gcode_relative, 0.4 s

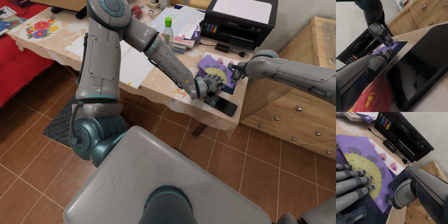R 643 -27 776, 0 1 -100, 98 19 1, 18, tips 15 30 122, 21 63 123, 4 63 123, -12 63 120, -28 65 108. L 531 48 724, 22 -4 -97, -95 21 -23, 26, tips 55 -104 74, 27 -140 92, 4 -149 96, -18 -142 93, -40 -120 81. Camera 100 33 1266, 35 23 -91, 55 -84 0

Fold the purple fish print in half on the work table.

T1 G91 G1 X-0.1 Y-0.5 Z28.2 A0.0 B0.0 C0.0 S19.4
T1 M100 (thumb) 0.4 2.0 0.4
T1 M100 (middle) 0.6 -1.1 -1.0
T2 G91 G1 X0.8 Y1.3 Z42.1 A0.0 B0.0 C0.0 S23.4
T2 M100 (middle) 0.1 -0.1 0.7
